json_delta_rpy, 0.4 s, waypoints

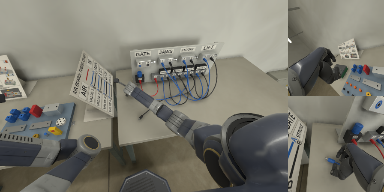R 678 -114 874, 25 28 -93, 75 -66 0, 11, tips 17 28 107, 18 66 108, 7 43 74, -10 40 66, -22 39 60. L 481 420 1209, 47 33 -82, -67 -47 -57, 9, tips 17 -30 106, 18 -65 108, 7 -43 74, -10 -40 66, -21 -39 59. Base. Head -20 50. Camera 106 -27 1514, 60 -22 -77, -34 -94 0

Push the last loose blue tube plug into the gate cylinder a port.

{"right": {"position": {"x": 9.4, "y": 7.4, "z": -29.4}, "rotation": {"roll": 0.1, "pitch": 0.0, "yaw": -0.5}, "grip": 0.13, "thumb": {"thumb_x": 0.1, "thumb_y": -0.8, "thumb_z": 0.1}, "index": {"index_x": -0.1, "index_y": -0.6, "index_z": -0.7}, "middle": {"middle_x": 0.0, "middle_y": 0.1, "middle_z": 0.2}, "ring": {"ring_x": 0.0, "ring_y": 0.0, "ring_z": -0.6}, "little": {"little_x": 0.4, "little_y": 0.5, "little_z": -0.4}}, "left": {"position": {"x": 0.1, "y": -0.2, "z": -0.1}, "rotation": {"roll": -0.5, "pitch": 0.0, "yaw": 0.6}, "grip": 0.09, "thumb": {"thumb_x": -0.2, "thumb_y": 0.6, "thumb_z": -0.7}, "index": {"index_x": -0.4, "index_y": 0.9, "index_z": -0.1}, "middle": {"middle_x": 0.0, "middle_y": -0.4, "middle_z": -0.3}, "ring": {"ring_x": -0.1, "ring_y": -1.1, "ring_z": -1.4}, "little": {"little_x": 0.3, "little_y": 0.0, "little_z": 0.0}}, "base": {"forward": 0.0, "left": 0.1, "turn_left": 0.0}}
